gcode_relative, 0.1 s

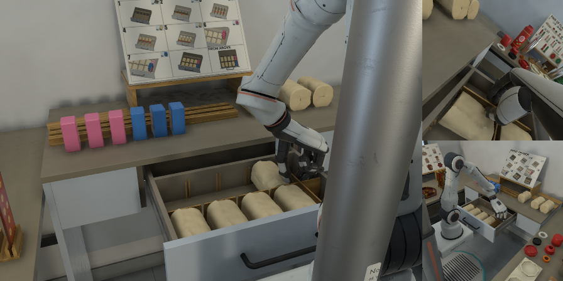R 463 -146 67, 0 0 -100, 0 -100 0, 19, tips 21 47 177, 33 87 179, 9 87 178, -14 57 94, -31 55 85. Base. Camera -231 335 583, 85 -30 -44, -34 -94 -1

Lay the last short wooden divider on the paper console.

G91 G1 X0.6 Y0.6 Z-1.0 A0.0 B0.0 C0.0 S8.6
M100 (thumb) -0.9 1.3 0.0
M100 (index) 0.1 -2.2 0.2
M100 (middle) 0.0 -1.4 0.3
